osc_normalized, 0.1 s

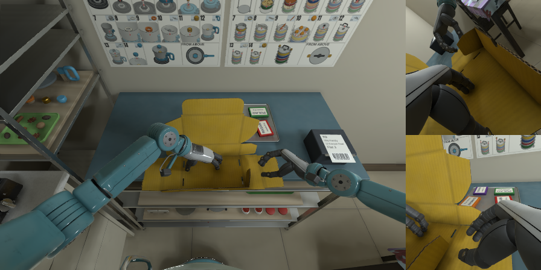R 424 -204 47, 1 75 -66, 100 -2 0, 26, tips 15 26 125, 21 67 125, 4 67 126. L 444 2 16, 8 0 -100, -10 100 -1, 90, tips 15 6 125, 21 -99 125, 4 -99 125. Base. Head 0 52. Camera 115 0 621, 62 0 -79, 0 -100 0

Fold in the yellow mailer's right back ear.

[0.130, -0.051, -0.002, 0.024, 0.001, -0.044, 0.46, 0.000, 0.000, 0.000, 0.000, 0.000, 0.000, 0.000, 0.000, 0.000, 0.000, 0.000, 0.000, 0.000, 0.000, 0.000, -0.86, 0.000, 0.000, 0.000, 0.000, 0.000, 0.000, 0.000, 0.000, 0.000, 0.000, 0.000, 0.000, 0.000, 0.000]
